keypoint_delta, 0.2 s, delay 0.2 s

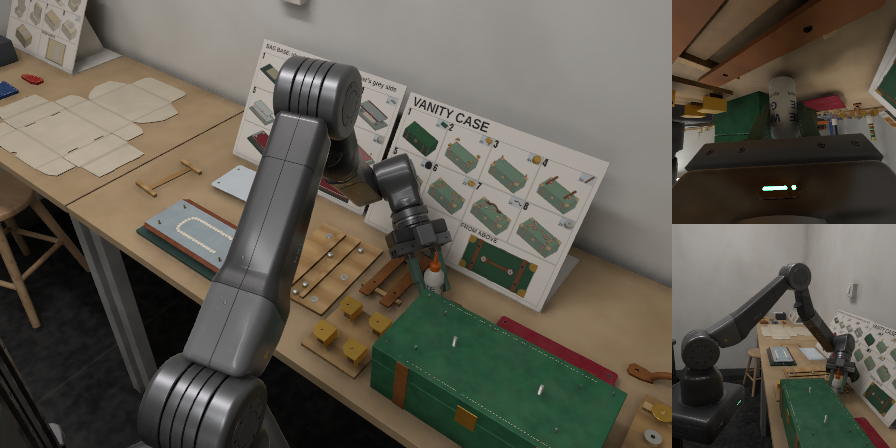R 182 783 761, 28 61 -74, 93 0 36, 35. Base. Camera 834, 0 64 77, 100 0 0

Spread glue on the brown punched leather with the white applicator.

R498509499512500505493499498
